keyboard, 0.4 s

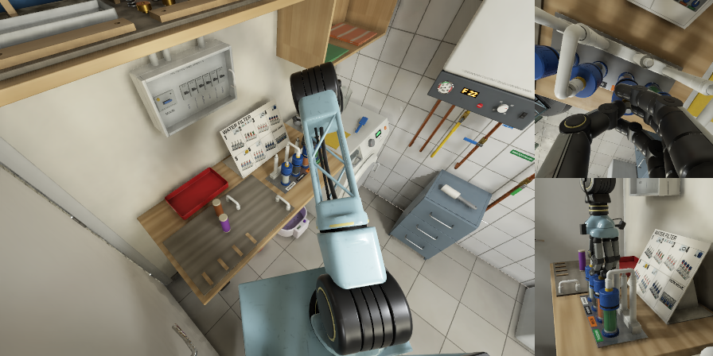R 223 857 918, 0 100 0, 42 0 91, 6, tips 0 -8 174, 30 -5 173, 0 20 179, -30 -5 173. Camera 1045, 0 78 62, 100 0 0

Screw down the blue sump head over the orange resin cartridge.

> a2 r1 w3 e39 x6
